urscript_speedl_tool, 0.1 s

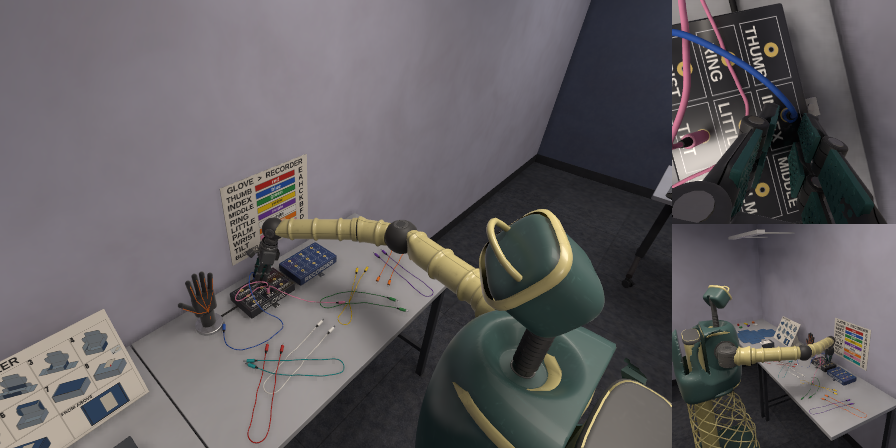R -277 1084 1164, -28 96 -10, -29 1 96, 22. Base. Camera 1152, 2 58 82, 100 -3 0

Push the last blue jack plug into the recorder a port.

speedl(in_tool([0.026, 0.002, -0.087, -0.02, -0.03, -0.05]), a=5)
rq_move(205)
set_base([0.000, 0.000, 0.00])
